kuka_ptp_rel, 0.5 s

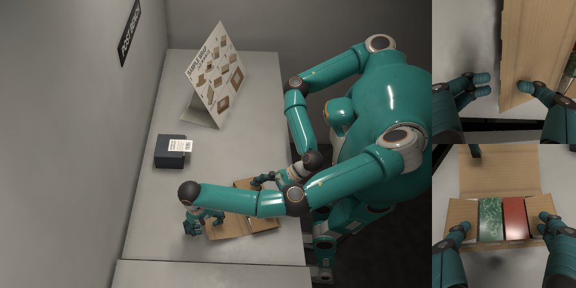R joints 86 -6 -86 85 -147 82 1, 373 239 42, 60 22 -77, 40 -92 5, 117, tips 0 -68 146, 12 67 147, -12 67 147. L joints 69 47 -54 41 -98 94 -150, 544 375 21, -20 -10 -98, -88 -41 22, 40, tips 0 29 130, 12 -28 130, -12 -28 131. Torso joints 485. Base. Camera 421 989 1141, 11 -66 -74, -99 -17 1

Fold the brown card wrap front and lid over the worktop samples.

R: PTP_REL {A1 -0.02, A2 0.14, A3 -0.01, A4 0.16, A5 -0.01, A6 0.01, A7 0.03}
R: GRIP(117.9)
R: SET_thumb({thumb_x 0.0, thumb_y -1.5, thumb_z -0.2})
L: PTP_REL {A1 -5.05, A2 4.79, A3 1.00, A4 14.33, A5 1.44, A6 -0.07, A7 8.66}
L: GRIP(39.7)
L: SET_thumb({thumb_x 0.0, thumb_y -1.5, thumb_z 0.7})
